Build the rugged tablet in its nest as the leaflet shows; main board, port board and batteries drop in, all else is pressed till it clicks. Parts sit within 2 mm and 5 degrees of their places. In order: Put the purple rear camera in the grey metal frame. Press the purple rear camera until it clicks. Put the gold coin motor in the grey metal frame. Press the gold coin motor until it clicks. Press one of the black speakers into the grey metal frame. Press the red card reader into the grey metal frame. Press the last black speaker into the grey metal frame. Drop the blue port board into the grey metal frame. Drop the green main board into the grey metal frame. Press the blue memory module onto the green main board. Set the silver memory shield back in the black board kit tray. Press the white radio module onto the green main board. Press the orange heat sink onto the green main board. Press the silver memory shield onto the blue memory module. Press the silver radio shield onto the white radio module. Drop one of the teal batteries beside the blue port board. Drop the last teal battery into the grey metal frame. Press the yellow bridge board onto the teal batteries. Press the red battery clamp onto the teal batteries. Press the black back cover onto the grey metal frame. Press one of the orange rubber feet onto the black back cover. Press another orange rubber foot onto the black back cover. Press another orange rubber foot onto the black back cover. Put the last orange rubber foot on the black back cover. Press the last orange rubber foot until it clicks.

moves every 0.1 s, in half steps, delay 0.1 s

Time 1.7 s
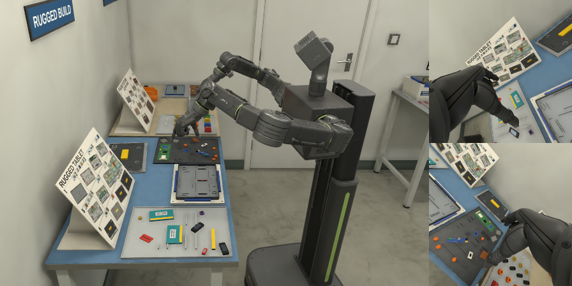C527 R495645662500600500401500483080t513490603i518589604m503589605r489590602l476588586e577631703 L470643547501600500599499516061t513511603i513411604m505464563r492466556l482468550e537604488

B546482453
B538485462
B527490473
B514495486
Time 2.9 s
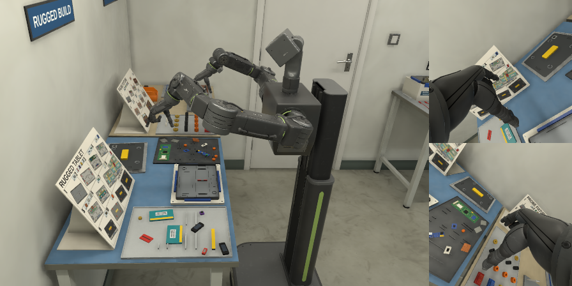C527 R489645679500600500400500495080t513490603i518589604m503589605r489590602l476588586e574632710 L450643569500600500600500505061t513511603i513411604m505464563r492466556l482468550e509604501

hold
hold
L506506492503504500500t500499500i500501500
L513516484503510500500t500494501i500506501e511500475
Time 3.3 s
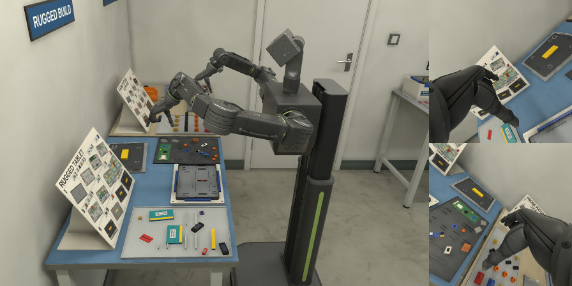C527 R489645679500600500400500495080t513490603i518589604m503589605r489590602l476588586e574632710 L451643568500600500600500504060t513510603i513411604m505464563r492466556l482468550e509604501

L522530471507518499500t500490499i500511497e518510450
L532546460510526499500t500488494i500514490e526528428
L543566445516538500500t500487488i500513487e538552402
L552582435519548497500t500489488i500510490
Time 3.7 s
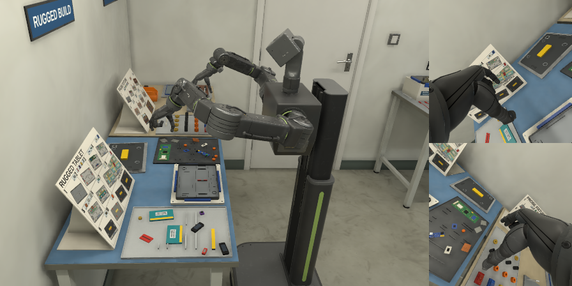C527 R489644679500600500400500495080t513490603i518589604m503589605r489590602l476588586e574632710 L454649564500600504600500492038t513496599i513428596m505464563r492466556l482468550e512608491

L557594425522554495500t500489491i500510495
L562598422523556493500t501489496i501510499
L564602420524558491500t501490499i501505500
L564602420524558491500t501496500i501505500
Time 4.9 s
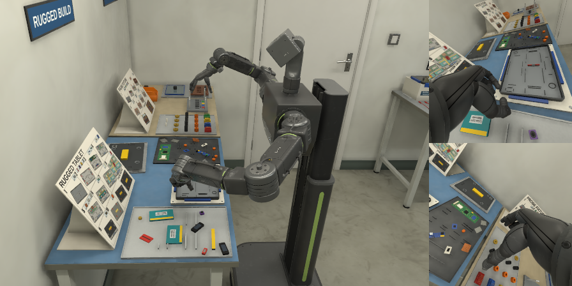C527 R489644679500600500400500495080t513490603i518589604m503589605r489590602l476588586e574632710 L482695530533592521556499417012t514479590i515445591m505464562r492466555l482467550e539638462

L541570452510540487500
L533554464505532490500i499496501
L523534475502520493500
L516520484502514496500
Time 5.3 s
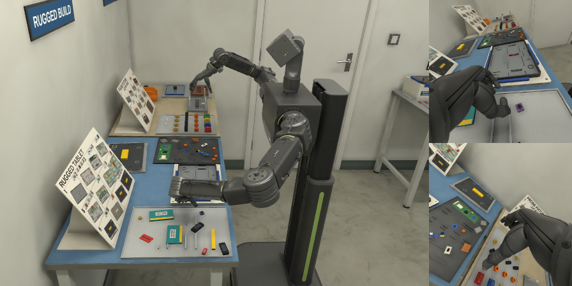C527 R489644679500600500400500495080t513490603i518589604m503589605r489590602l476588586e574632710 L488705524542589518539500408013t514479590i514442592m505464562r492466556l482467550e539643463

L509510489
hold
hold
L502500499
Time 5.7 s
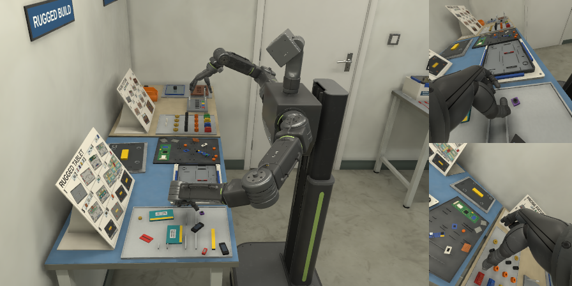C527 R489644679500600500400500495080t513490603i518589604m503589605r489590602l476588586e574632710 L489706523544588517536500407013t514479590i514442592m505464562r492466556l482467550e539644463

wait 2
L511504501
L521510500
L534520500
L541528499
L536534499
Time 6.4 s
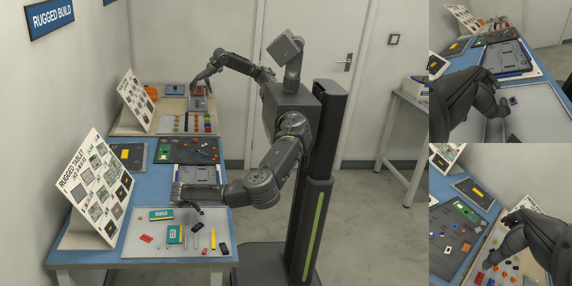C527 R489644679500600500400500495080t513490603i518589604m503589605r489590602l476588586e574632710 L492708523544588517536500407013t514479590i514442592m505464562r492466556l482467550e541644462

L523534499500502500500
L512528498
L506520500
L503512500
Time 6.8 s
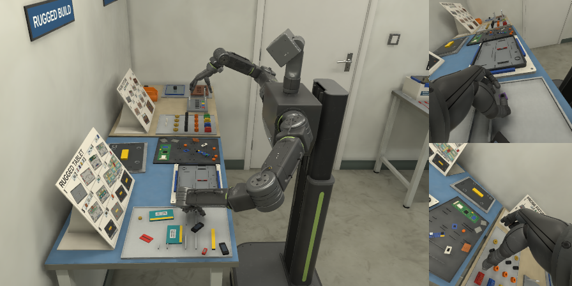C527 R489644679500600500400500495080t513490603i518589604m503589605r489590602l476588586e574632710 L495713523544588517535500406013t514479590i514442592m505464562r492466556l482467550e542646462

hold
hold
hold
L502500499
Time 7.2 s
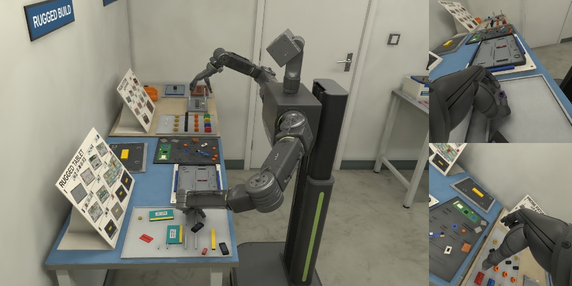C527 R489644679500600500400500495080t513490603i518589604m503589605r489590602l476588586e574632710 L495714523544588517535500406013t514479590i514442592m505464562r492466556l482467550e542646462

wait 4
L503498500
hold
hold
hold
L502502499
L503504500t500497500i500503500
Lt501495500i501505500
hold
Li501505500
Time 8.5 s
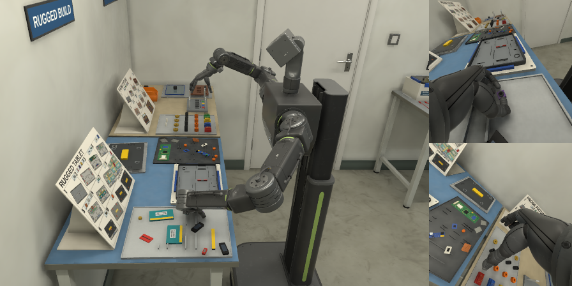C527 R489644679500600500400500495080t513490603i518589604m503589605r489590602l476588586e574632710 L495715523544588517535500406009t514476591i515445592m505464562r492466556l482467550e542646462

L502500499i500505500
Li500505500
Lt499498500i500505500
Lt500500499i501502499
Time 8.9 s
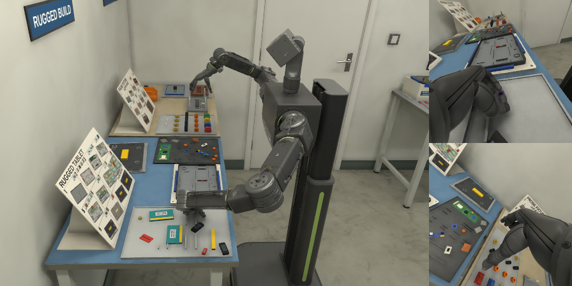C527 R489644679500600500400500495080t513490603i518589604m503589605r489590602l476588586e574632710 L495715523544588517535500406005t515474591i515450592m505464562r492466556l482467550e542647462

Lt500498498i501502498m500500498r500500498l500500498
Lm500500497
Lt500495498i500504498r500500497
Lm500500497l501500498
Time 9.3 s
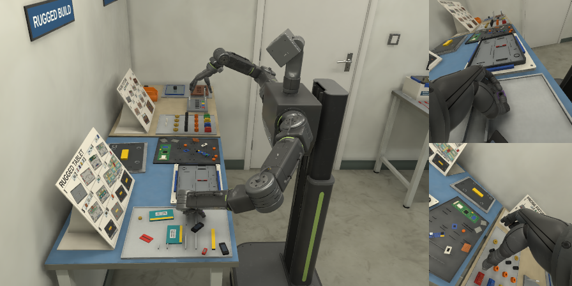C527 R489644679500600500400500495080t513490603i518589604m503589605r489590602l476588586e574632710 L495715523544588517535500406005t515474590i516450592m505464560r492466554l482467549e542647462

Lt500496499m500500497r500500498
Li501505498r500500498l501500498
Lm500500498
hold
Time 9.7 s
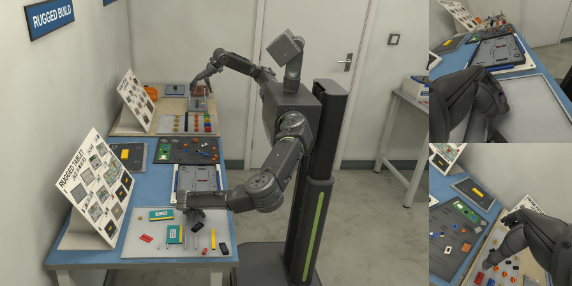C527 R489644679500600500400500495080t513490603i518589604m503589605r489590602l476588586e574632710 L495715523544588517535500406005t514475591i515450592m505464557r492467552l483467547e542647462

L503496500
L503494500m500499499r500499499l500499499
L502488499
L500482500
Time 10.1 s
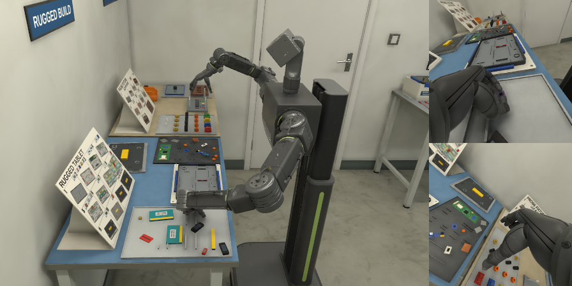C527 R489644679500600500400500495080t513490603i518589604m503589605r489590602l476588586e574632710 L495715523544588517535500406005t514475591i515451592m505463556r492466551l482467546e542646462

L501472502500498500500
L499462508500494500500
L493456526500486500500e500478494
L489454552500476500500
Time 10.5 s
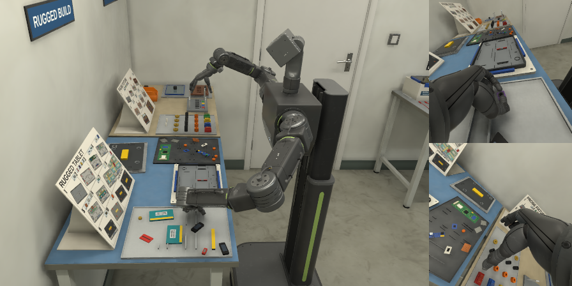C527 R489644679500600500400500495080t513490603i518589604m503589605r489590602l476588586e574632710 L495711523544588517537500407006t514475591i515451592m505463556r492466550l482466545e543644461

L479464583500462500500
L471476608500450500500
L466488628500442500500
L464494637501438502500e442488533
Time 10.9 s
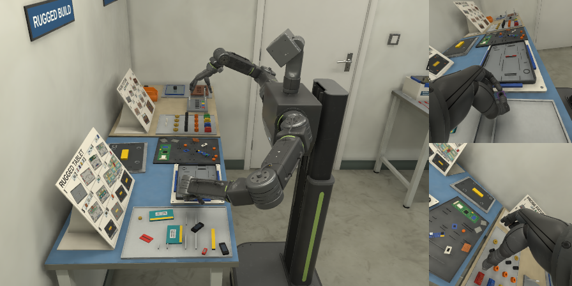C527 R489644679500600500400500495080t513490603i518589604m503589605r489590602l476588586e574632710 L491706536540588524554499416005t514475591i515451592m505463556r492466550l482466545e539643462

L465496642501438502500e427482546
L467494641503438503500
L468494639504438502500
L468496639505438503500
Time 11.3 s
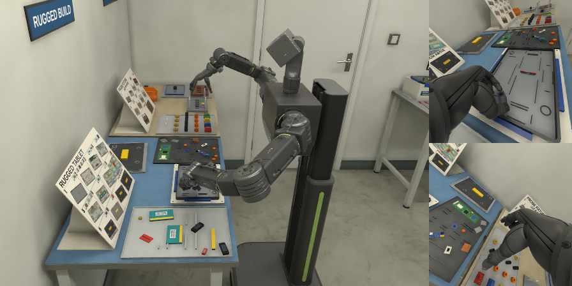C527 R489644679500600500400500495080t513490603i518589604m503589605r489590602l476588586e574632710 L485706557530589535578498438005t514475591i515451592m505463556r492466550l482466545e528641470

L467496641505438503500
L461498640504436505500
L460496641504434505500
L460496639502432506500e450590636
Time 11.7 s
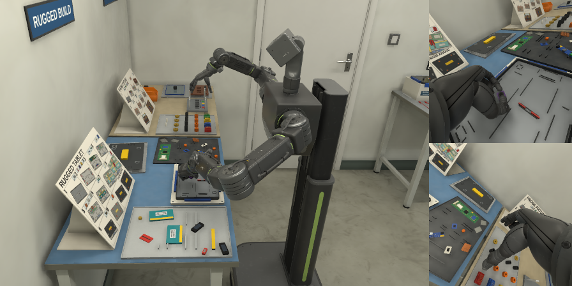C527 R489644679500600500400500495080t513490603i518589604m503589605r489590602l476588586e574632710 L480706578518589543593498464005t514475591i515451592m505463556r492466550l482466545e519653484

L462498629501438504500e457574641
L469504612501444504500e466558633
L477512585503458503500
L487520556503472503500
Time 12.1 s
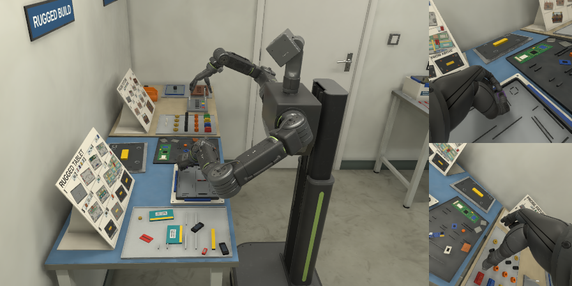C527 R489644679500600500400500495080t513490603i518589604m503589605r489590602l476588586e574631710 L473706598503588546600499494005t514475591i515451592m505463556r492466550l482466545e513663504

L496522529501484502500t501495498i500503499r500499499
L500518513
hold
hold
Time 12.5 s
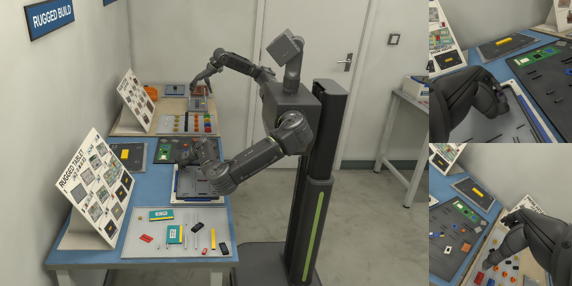C527 R489644679500600500400500495080t513490603i518589604m503589605r489590602l476588586e574631710 L472709603499588547600500504005t515475591i515451593m505463556r492465550l482466545e513667509

hold
hold
hold
L499500493
L500502487498498501500
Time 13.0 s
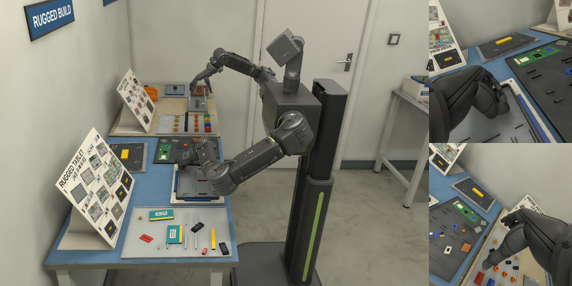C527 R489644679500600500400500495080t513490603i518589604m503589605r489590602l476588586e574632710 L472710603498588547600500504005t515474591i515450593m505463556r492465550l482466545e513667509

L498506486492498509500
L498508488484498516500
L499510493484500516500
L499512496
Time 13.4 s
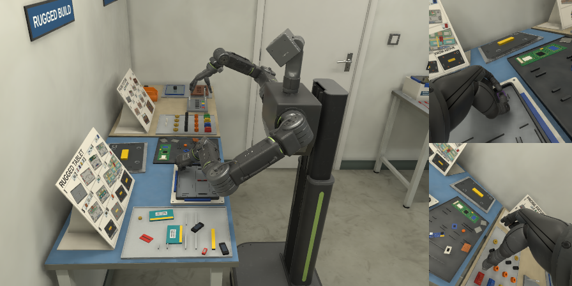C527 R489644679500600500400500495080t513490603i518589604m503589605r489590602l476588586e574632710 L471711602493590542600506505005t515474591i515450593m505463556r492465550l482466545e513667510

L500510497
L502508499
Li501504497
hold
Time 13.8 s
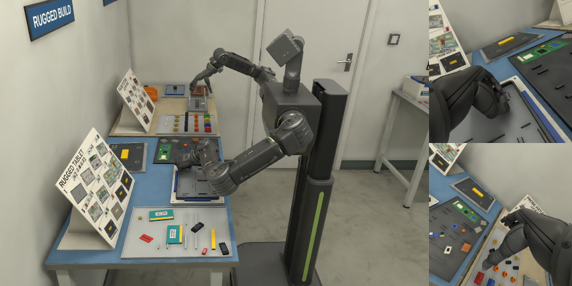C527 R489644679500600500400500495080t513490603i518589604m503589605r489590602l476588586e574631710 L471712601491591540600508504005t515474591i515450593m505463556r492465550l482466545e513668510

hold
hold
L503500500
L504500502
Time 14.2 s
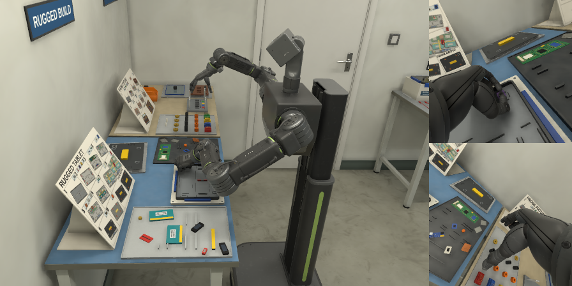C527 R489644679500600500400500495080t513490603i518589604m503589605r489590602l476588586e574631710 L471712601491591540600508504005t515474591i515450592m505463556r492465550l482466545e514668510

L507502505
L509502508
L511502509
L509500508
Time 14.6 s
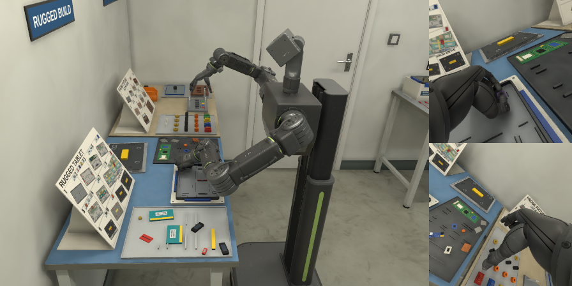C527 R489644679500600500400500495080t513490603i518589604m503589605r489590602l476588586e574632710 L472713602491591540600508504005t515474590i515450592m505463556r492465550l482466545e514668511

L508500506503500497500
L508500504505500496500
L506500500505500496500
L502500496t501498499i501507498
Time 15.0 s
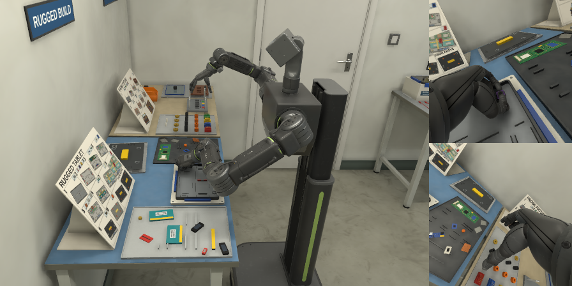C527 R489644679500600500400500495080t513490603i518589604m503589605r489590602l476588586e574632710 L472713603492591541600506505005t515473590i515448592m505463556r492465550l482466545e514669511

L500500494
L499502493
hold
L500502494i501506497
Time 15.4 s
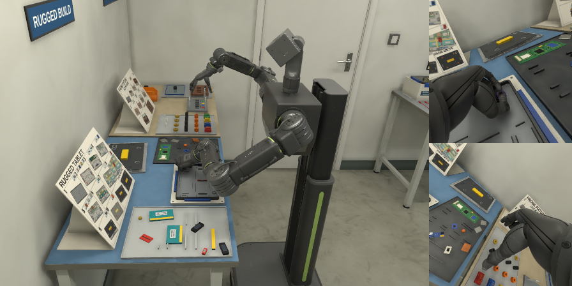C527 R489644679500600500400500495080t513490603i518589604m503589605r489590602l476588586e574632710 L472713603493590542600506504005t516473590i515450593m505463556r492465550l482466545e514669511

hold
hold
L502498496t500498500i500503499
L502496496t500499500i500500501
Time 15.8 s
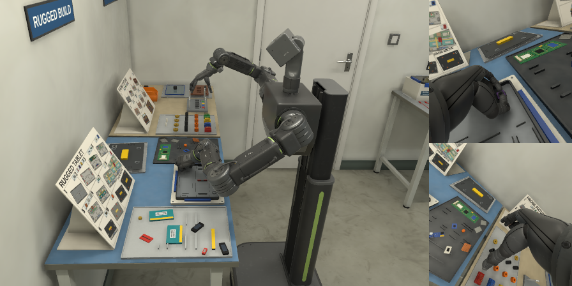C527 R489644679500600500400500495080t513490603i518589604m503589605r489590602l476588586e574631710 L472713603493590542600506504005t516474590i515450593m505463556r492465550l482466545e514669511

L502492496t500501500i500499500e494490500
L500490497t500502500i500498500
L500486497t500503500i500497500
L500486500t499503500i499495499m500500503r500500502l500500501
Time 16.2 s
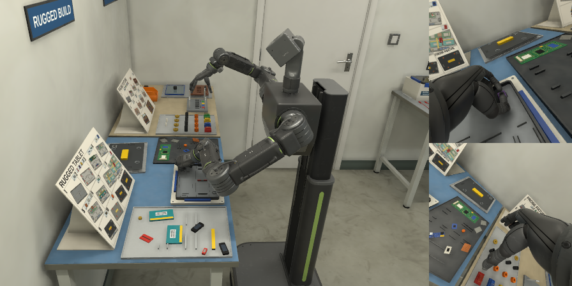C527 R489644679500600500400500495080t513490603i518589604m503589605r489590602l476588586e574631710 L472712602493590542600506505007t516475590i515448593m505463556r492465550l482466545e513667510

Lt499501500m500500505r500501504l500500502
Lt499497500i500505499m500501506r500501506l500501505
L502496499495500497500t500495500i501506499
L502498499486500493500t500495500
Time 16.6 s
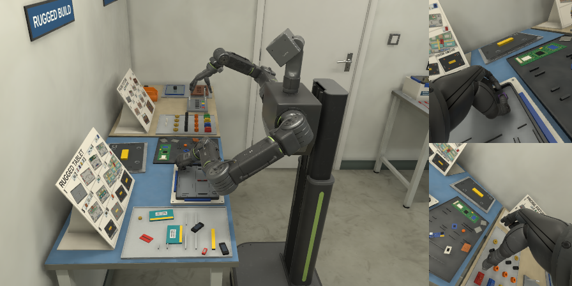C527 R489644679500600500400500495080t513490603i518589604m503589605r489590602l476588586e574631710 L471711603493591542600505505005t515474590i515449592m505464561r492466555l482467549e513667511

L502498499481500490500i501505500
L502498499478500490500i500505500
hold
L502500499t500498500i501505499
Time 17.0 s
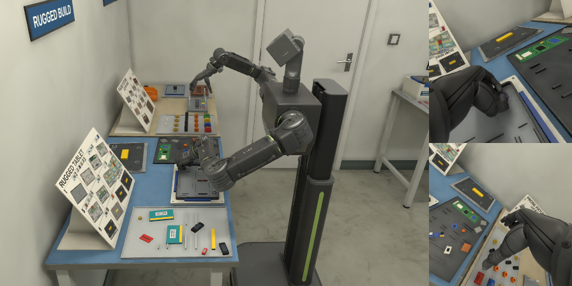C527 R489644679500600500400500495080t513490603i518589604m503589605r489590602l476588586e574631710 L472711602498595533600501504000t515471590i516454592m506464562r492466556l482467550e511664514

L503504497t500496500
L503506497i500503500
L503506497t500496500
L502506499t500496500
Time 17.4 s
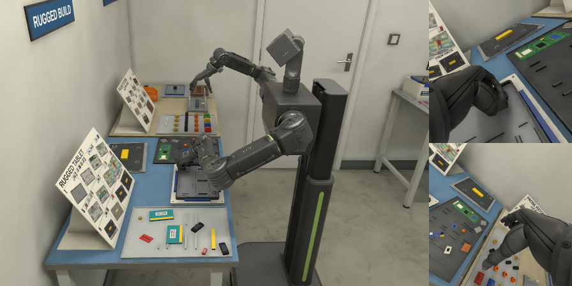C527 R489644679500600500400500495080t513490603i518589604m503589605r489590602l476588586e574631710 L472712602498595531600500504000t515468591i516457592m506464562r492466556l482467550e511664515

Lt500495500
L502504499t500498498i501503498r500500499
Lt500496497i501506496m500499498r500500498l500500498
Lt501493495i502508494m500500497r500500497
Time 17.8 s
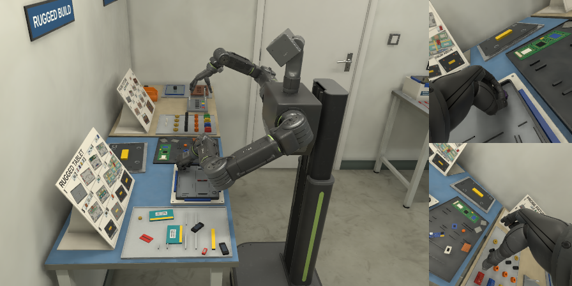C527 R489644679500600500400500495080t513490603i518589604m503589605r489590602l476588586e574631710 L472712602498595531600500504000t515466590i516457592m506464562r492466555l482467550e511665515

Ll501500498
L502500499m500500497r500500498l501500498
Lr499500498
Lm500500497r499500498l500500498
hold
L502498499t500495498i501504497m499500500
L502494499t500499499i500499499m500499503r500500502l500500501
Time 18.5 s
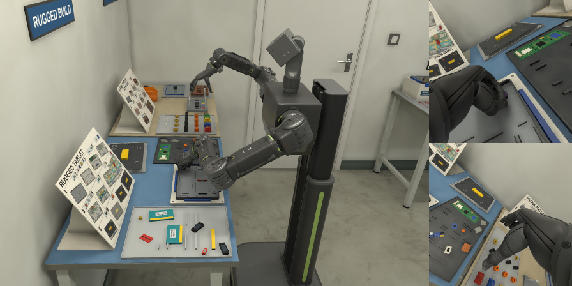C527 R489644679500600500400500495080t513490603i518589604m503589605r489590602l476588586e574631710 L472712602498595531600500504000t515466590i516458591m506464556r491466551l482467546e511665515

L502488499t500502500i500495500m500500504r500500503l500500503
L502480496i499495501
L501470489t500508501i499491501m500500502r500500503
L498462476500502500500t499512501i498488500m500500502l500500501e492476475
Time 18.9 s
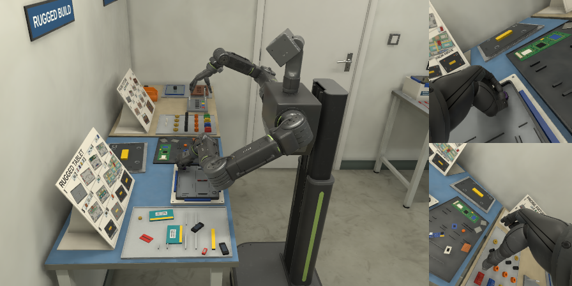C527 R489644679500600500400500495080t513490603i518589604m503589605r489590602l476588586e574631710 L472710602498595531600500504000t515469590i515452592m506463560r491466554l482467549e510664514

L490460448503504500500t499514500i498485499l500500501e497470447
L484464419504508499500t499511501i499489500m500500502e507466415
L477476389507512499500t499506500i499494500e524468388
L473488366507514499500e539468373
